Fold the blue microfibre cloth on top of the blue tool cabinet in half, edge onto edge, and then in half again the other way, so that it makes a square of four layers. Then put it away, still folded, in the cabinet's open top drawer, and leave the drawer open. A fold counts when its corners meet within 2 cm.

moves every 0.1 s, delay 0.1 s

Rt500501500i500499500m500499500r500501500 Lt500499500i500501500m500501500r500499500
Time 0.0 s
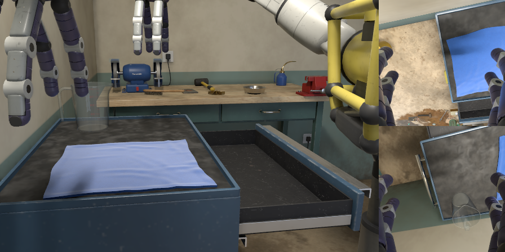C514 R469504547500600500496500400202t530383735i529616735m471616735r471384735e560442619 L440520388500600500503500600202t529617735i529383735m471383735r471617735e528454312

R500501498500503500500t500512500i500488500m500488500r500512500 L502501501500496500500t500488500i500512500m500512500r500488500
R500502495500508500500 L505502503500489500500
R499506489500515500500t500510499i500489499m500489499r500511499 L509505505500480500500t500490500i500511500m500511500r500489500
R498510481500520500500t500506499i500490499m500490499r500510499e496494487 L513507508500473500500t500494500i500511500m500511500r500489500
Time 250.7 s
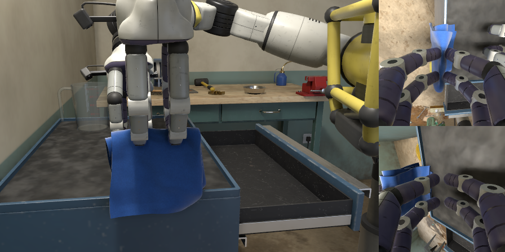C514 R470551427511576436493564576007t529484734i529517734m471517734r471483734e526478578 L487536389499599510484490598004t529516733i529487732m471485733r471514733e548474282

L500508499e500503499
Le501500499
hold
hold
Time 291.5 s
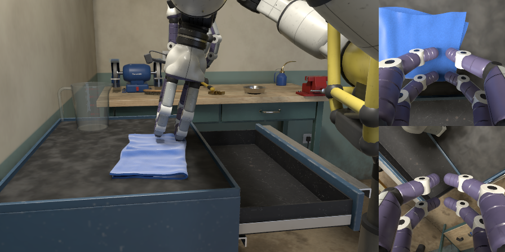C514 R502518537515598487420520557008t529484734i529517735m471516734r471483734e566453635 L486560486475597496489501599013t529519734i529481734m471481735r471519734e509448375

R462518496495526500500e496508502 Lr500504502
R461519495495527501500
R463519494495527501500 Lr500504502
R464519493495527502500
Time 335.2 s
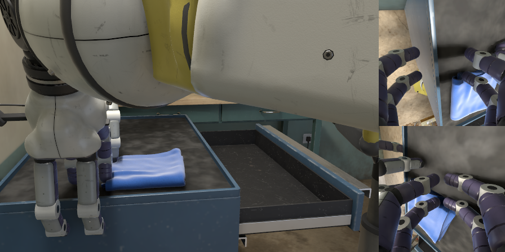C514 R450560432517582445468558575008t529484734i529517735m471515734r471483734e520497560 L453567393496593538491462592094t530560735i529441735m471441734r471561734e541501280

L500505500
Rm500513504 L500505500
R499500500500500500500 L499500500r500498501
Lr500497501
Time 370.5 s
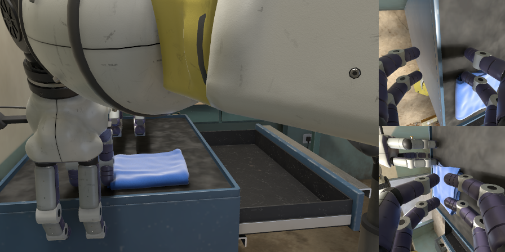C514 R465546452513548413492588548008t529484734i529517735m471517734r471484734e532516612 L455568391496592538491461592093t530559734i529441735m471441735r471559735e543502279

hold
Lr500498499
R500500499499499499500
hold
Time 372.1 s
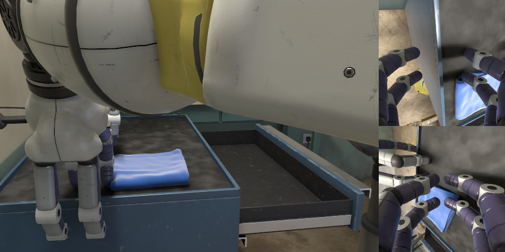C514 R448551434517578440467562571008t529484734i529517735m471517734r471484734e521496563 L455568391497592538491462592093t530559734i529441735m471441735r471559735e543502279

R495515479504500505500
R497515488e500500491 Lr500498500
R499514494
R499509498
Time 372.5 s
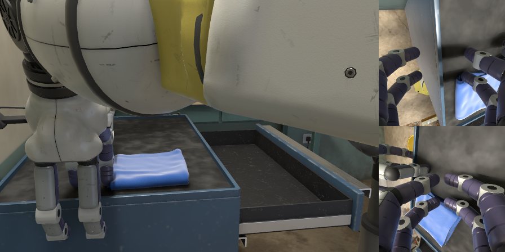C514 R447557428514581443465558573008t529484734i529517735m471517734r471484734e520497556 L455568391497592538491462592093t530559734i529441735m471441735r471560735e543502279

hold
hold
hold
R501501502
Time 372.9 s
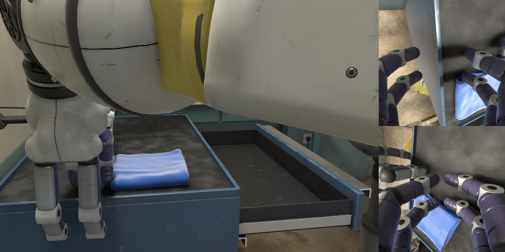C514 R447558427514581443465558573008t529484734i529517735m471517734r471484734e520497557 L455568391496592538491462592093t530559734i529441735m471441735r471560735e543502279

R502502504
R504503505
R505502504
R507501503500500500500
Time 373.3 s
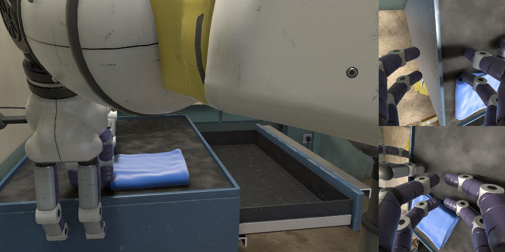C514 R448559429513581442465558573008t529484734i529517735m471517734r471484734e520497561 L455568391496592538491462592093t530559734i529441735m471441735r471559735e543502279

R508500503
R507500503
R506500502
R504500501
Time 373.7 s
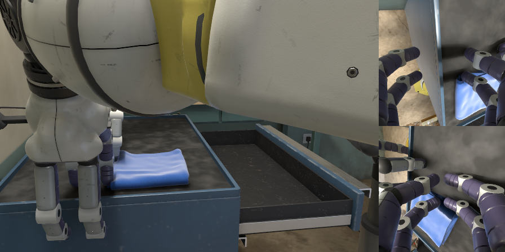C514 R451559430513581443465558574008t529484734i529517735m471517734r471484734e521497565 L455568391496592538491462592093t530559734i529441735m471441735r471560735e543502279

R503500500
Lr500498499
hold
hold
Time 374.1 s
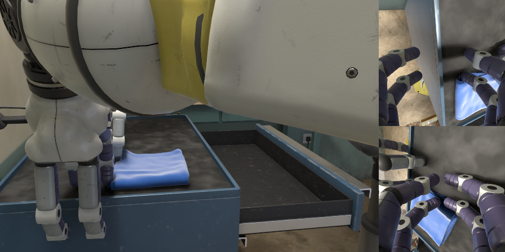C514 R452559430513581443465558574008t529484734i529517735m471517734r471484734e521497565 L455568391496592538491462592093t530559734i529441735m471441735r471560734e543502279

R500501500 Lr500498500
R500503500
R500504500
R500504500 Lr500498501
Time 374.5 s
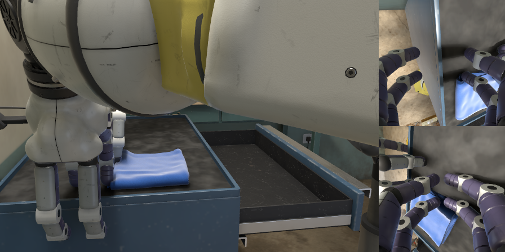C514 R452560430513581443465558573008t529484734i529517735m471517734r471484734e521497565 L455568391496592538491462592093t530559734i529441735m471441735r471560734e543502279

R500504500
R500504500m500501501e500499500
R500504500e500498500
R500504500
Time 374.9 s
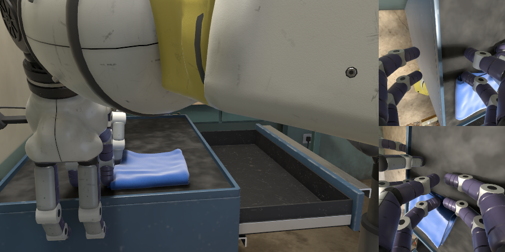C514 R452561430513581443465558573008t529484734i529517735m471514733r471483734e521497565 L455568391496592538491462592093t530559734i529441735m471441735r471560735e543502279

R500505500m500504502
hold
Rm500506503
Rm500508503
Rm500509504
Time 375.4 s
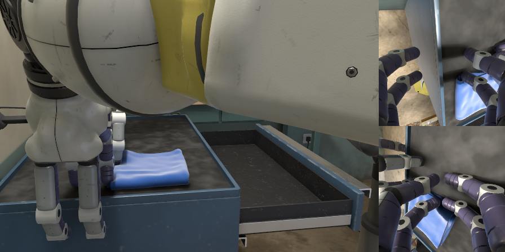C514 R452561430514581443465558574008t529484734i529517735m471513733r471483734e521497565 L455568391496592538491462592093t530559734i529441735m471441735r471560735e543502279

R500503499500500501500
R501503499499500502500m500510504 L500501500
R501503500m500511504
R500504501m500511504
R499504501m500512504 L499501500
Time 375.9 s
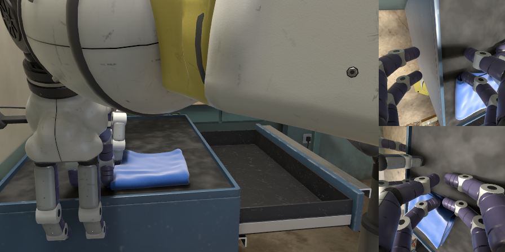C514 R452561430512581442464558573008t529484734i529517735m471513733r471483734e521497566 L455568391496592538491462592093t530559734i529441735m471441735r471560735e543502279

R499504503500500501500m500513505
R499504504m500514505
R499504505 L500501500
R499504504m500515505 Lr500498500
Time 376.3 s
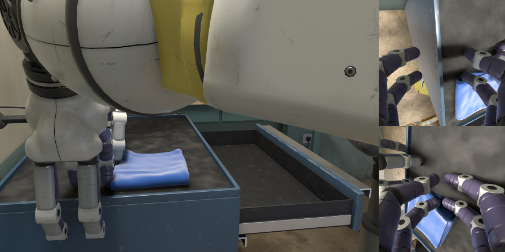C514 R452561431512581442464558573008t529484734i529517735m471513734r471483734e521497567 L454567391496592538491462592093t530559734i529441735m471441735r471560735e543502279

R499504505m500516505
R499504505
R498504505m500517505
R498505504
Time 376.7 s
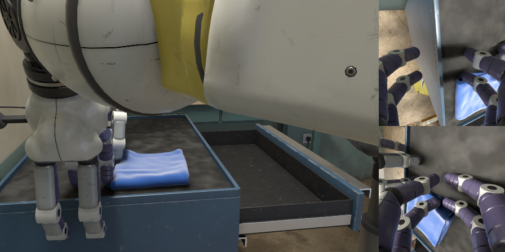C514 R452561433512580442464558573008t529484734i529517735m471514734r471483734e521497569 L454567391496592538491462592093t530559734i529441735m471441735r471560735e543502279

R498505504m500518505
Rm500518506 Lr500496499
Rm500519506
Rm500519506
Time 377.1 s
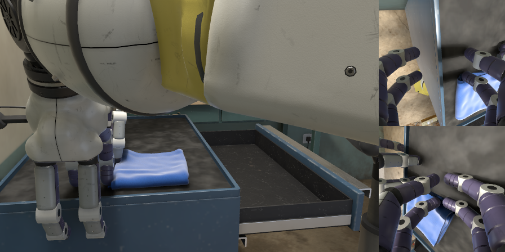C514 R451561433512580442465558573008t529484734i529517735m471514734r471483734e521497569 L454568391496593538491462592093t530559734i529441735m471441735r471561734e543502279

Rm500520506 Lr500496500
hold
Rm500521506 L499499500499500500500r500495500
L498497500
Rm500522507 L497495501498500500500
R499505502 L495494501
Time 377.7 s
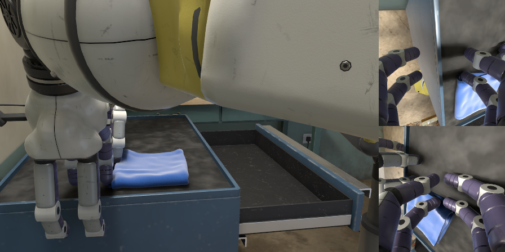C514 R451560433512580442465558573008t529484734i529517735m471515734r471483734e521497569 L454566391496593537491463592093t530559734i529441735m471441735r471557734e542501280

L495494501
Rm500522506 Lr500502500
Lr500503500
hold
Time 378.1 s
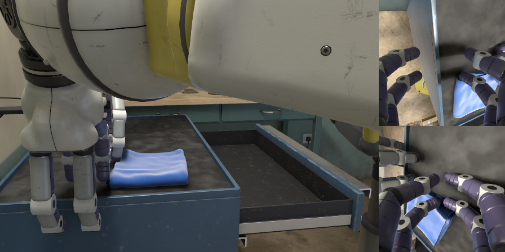C514 R451560434512581442465558573008t529484734i529517735m471516734r471483734e521497569 L453565391496593536491464593093t530559734i529441735m471441735r471558734e541501281

Lr500502500
hold
R499502501
R498498500500500500500
R494497500m500520506
R490498500501501500500m500515504
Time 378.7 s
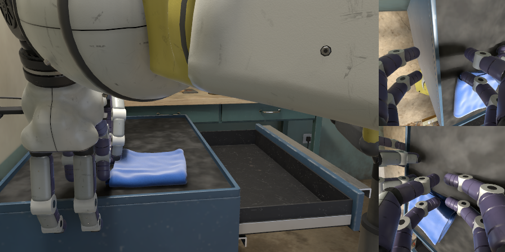C514 R451559434513580442465558573008t529484734i529517735m471524737r471483734e521497568 L453565391496593536491464593093t530559734i529441735m471441735r471559734e541501281

R490495501501503499500m500511503
R493492502501505498500m500507502
R497490505501508498500m500502501e503488509
R500489507501510498500m500496499e504483515 L500500501
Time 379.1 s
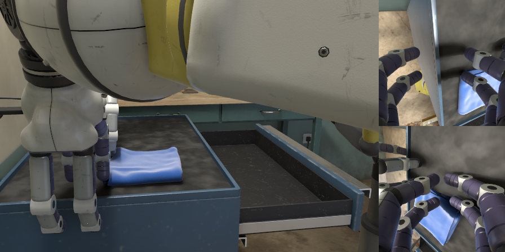C514 R448556434512581443471558576008t529484734i529517735m471533739r471483734e521494566 L453565391496593536491464593093t530559734i529441735m471441735r471559734e541501280

R504492509501511499500m500487496
R508496509500511499500m500486496
R510498508500511499500m500489497
R512499508500510499500
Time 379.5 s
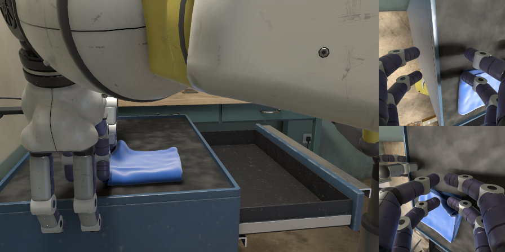C514 R449553438504581442485558580008t529484735i529517735m471520736r471483734e524488577 L453565392496593536491464593093t530559734i529441735m471441735r471559734e541501280

R509499504
hold
hold
hold
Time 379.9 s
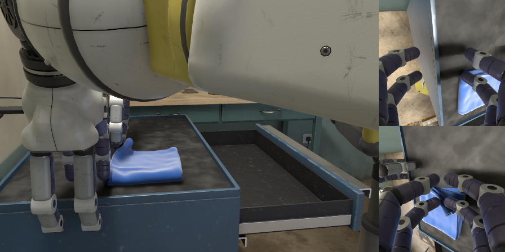C514 R452553439500581442491558581008t529484735i529517735m471517735r471483734e525486580 L453565392496593536491464593093t530559734i529441735m471441735r471559734e541501281

hold
R498501499 L500492499
R495503498500499500500 L500485499
R495504498500498500500 L500481499
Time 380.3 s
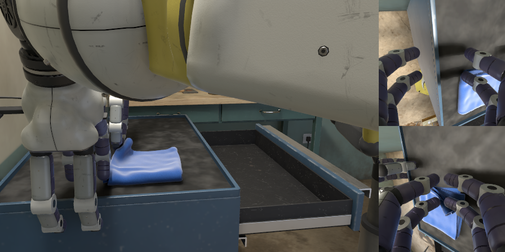C514 R451553439501581442491558581008t529484735i529517735m471517735r471483734e524487579 L453563391496593536491464593093t530559734i529441735m471441735r471559734e541500281

R495503498 L501481501
R496503498500498501500 L502481502499501500500
R497503498 L503480503498501500500t500494500i500506500m500506500r500494500
R497503499500498501500 L504480505497501499500t500497500i500504500m500504499r500496500
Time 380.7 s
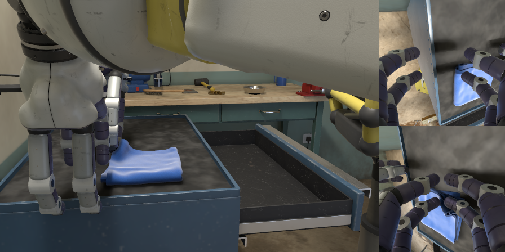C514 R449555438502581442488558581008t529484735i529517735m471517735r471483734e523489577 L453555392496593535492464593093t530559734i529441735m471441735r471559734e540497282

R497502499499498501500 L504479506497502499500t500488498i500518497m500518497r500482497e492486509
R497502499 L506481509496503499500t500495500i500505500m500505500r500495500
R498502499499499501500 L508482511496503500500t500496501i500504501m500504501r500496501
R498501499 L511484513496503500500t500497500i500506500m500505500r500495500
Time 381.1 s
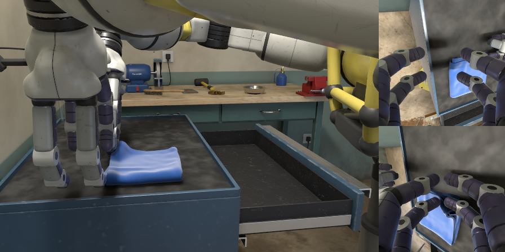C514 R448556438503581441486558580008t529484735i529517735m471517735r471483734e523491576 L456546394498595531494469595072t530550734i529452734m471452734r471548733e537492285

R499501499500499500500 L511485515496503500500t500486497i500522495m500522495r500478495
R499501499500499500500 L512487516495503499500t500495499i500507499m500507499r500494499
R499501500500499500500 L512489517495503499500t500503501i500492502m500492502r500508502
R499501500499499500500 L513490517495503499500i500486503m500486503
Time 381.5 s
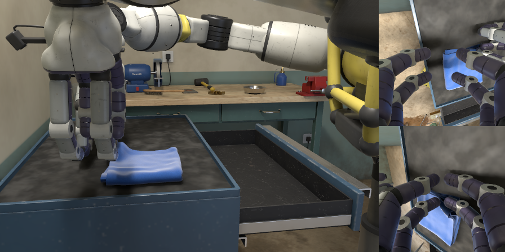C514 R448556437504581441484559579008t529484735i529517735m471517735r471483734e523492575 L461540400498597525498475597052t530542733i529464732m471464732r471536732e532488290

R499501499 L513490517495503499500t500503501i500497501m500497501r500503501
R499502499 L514491518494502499500t500495500i500509499m500510499r500490499e489484516
R499502500 L514493518494501500500t500496500i500503500m500503500r500496500e489482518
R499501500499500500500 L515493518493500500500t500492499i500511498m500510498r500490498
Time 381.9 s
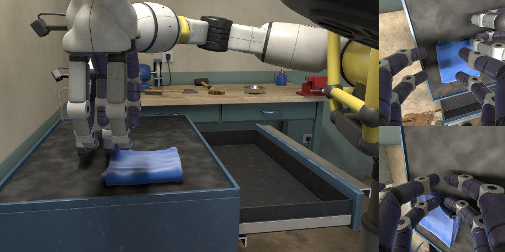C514 R447557437505580441483559579008t529484735i529517735m471517735r471483734e522493574 L466537407499598517501483598059t530544734i529460734m471460734r471540734e528481297

R499501500 L515494518493500500500t500500501i500497501m500497501r500503501
R498501500 L514494518493500499500t500501501
R499501500499500500500 L515496517492500499500i500494501
L514497517492501499500
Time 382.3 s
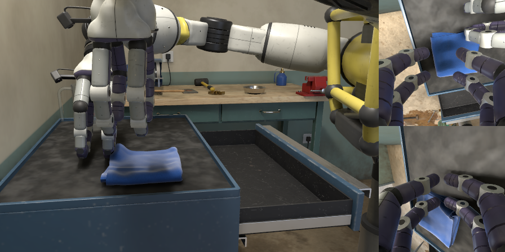C514 R447557437505580440483560578008t529484735i529517735m471517735r471483734e522494574 L473534414499600507500493600058t530542735i529459735m471459735r471541735e523475306

R499500501 L512498516493501500500m500499500
L507499509
hold
hold
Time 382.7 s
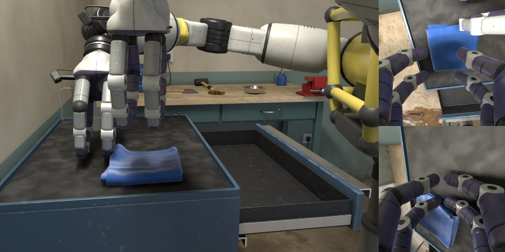C514 R447557437505579439483561578008t529484735i529517735m471517735r471483734e522494575 L477533419499600498501502600060t530543735i529458735m471458735r471542735e520472312

L499500500
R500500500 L500500501500500499500
hold
R500500500499500500500 L500503501500499500500
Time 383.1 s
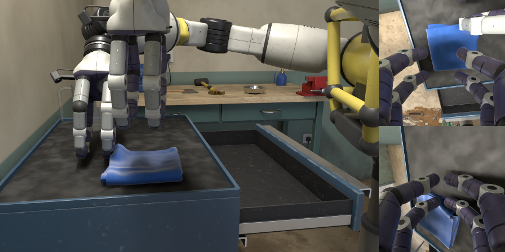C514 R447557437505579439483561578008t529484735i529517735m471517735r471483734e522494575 L477533419500600499501501600060t530543735i529457735m471458735r471542735e519472312

L500507503500497500500
R499500501499500500500 L501511505500495500500
R499500500498500500500 L501512506500495500500
L501512505500496500500e499500502
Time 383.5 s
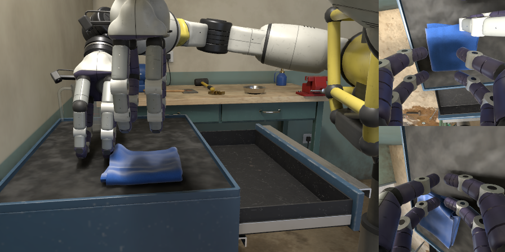C514 R446557437505579438483562577008t529484735i529517735m471517735r471483734e522495576 L477537420500600499496501600060t530543735i529457735m471458735r471542735e518473313

L500512504500496500500
R499500501499500500500 L500512504500496500500
R499500501498500499500 L500512503501497500500
R499501501 L501512503501498500500
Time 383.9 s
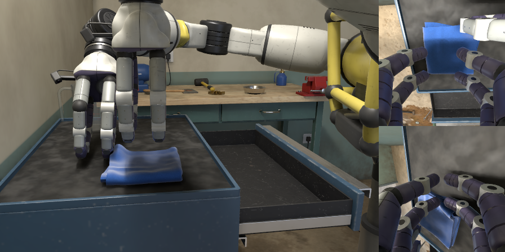C514 R446557437505577437483563576008t529484735i529517735m471517735r471483734e522497577 L477542422500600498490502599060t530543735i529457735m471458735r471542735e517474314

R499501500499500500500 L501513502500498500500
R499500500499500500500 L501513502
R499500501499500500500 L500513502501499500500
R499500501499500500500 L499513500
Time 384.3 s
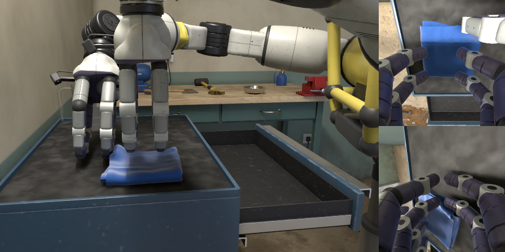C514 R446557437506576435484564575008t529484735i529517735m471517735r471483734e522498577 L478547423500600498487502599060t530543735i529457735m471458735r471542735e517476314

L500512499
R500500500499500500500 L500512500
R499500500 L500512500
L500512500
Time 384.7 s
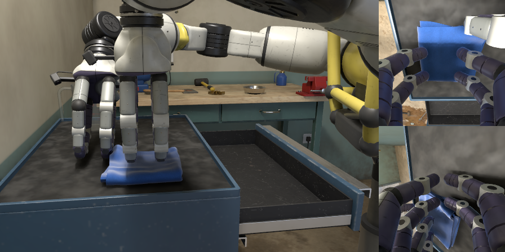C514 R446557437506575435484565574008t529484735i529517735m471517735r471483734e522498578 L477553423500600499487501599060t530543735i529457735m471458735r471542735e516479313

R499500500 L500512500e500501499
R500500500499500500500 L500511500
L500510500500500501500
L500508500
